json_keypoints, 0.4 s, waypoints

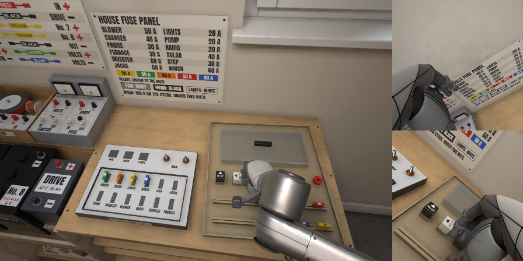R 562 -312 94, 0 1 -100, 100 7 0, 27, tips 15 29 134, 26 73 135, 7 72 135, -11 43 71. L 688 69 619, 0 0 -100, -100 0 0, 104, tips 9 10 133, 25 -112 135, 7 -113 135, -11 -113 131. Base. Camera 257 -187 711, 65 4 -76, 2 -100 -3
{"right": {"points": [562.0, -312.4, 214.3, 538.7, -313.3, 94.2, 585.9, -310.2, 94.3], "thumb": [15.0, 29.1, 134.0], "index": [25.7, 72.6, 135.3], "middle": [7.2, 72.4, 135.3], "ring": [-11.0, 43.3, 71.1]}, "left": {"points": [688.5, 68.6, 739.0, 626.4, 68.8, 619.1, 750.1, 68.7, 618.8], "thumb": [8.8, 9.9, 133.1], "index": [24.9, -112.5, 134.8], "middle": [6.5, -112.6, 135.3], "ring": [-11.3, -113.2, 131.3]}, "base": [0.0, 0.0, 0.000]}

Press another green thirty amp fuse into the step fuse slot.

{"right": {"points": [555.9, -351.2, 187.3, 532.1, -349.1, 67.4, 579.2, -351.7, 67.3], "thumb": [15.4, 29.3, 134.0], "index": [25.7, 71.8, 135.3], "middle": [7.1, 72.1, 135.3], "ring": [-10.8, 44.0, 70.5]}, "left": {"points": [688.4, 68.5, 739.0, 626.3, 68.6, 619.1, 750.0, 68.6, 618.9]}, "base": [0.0, 0.2, 0.000]}
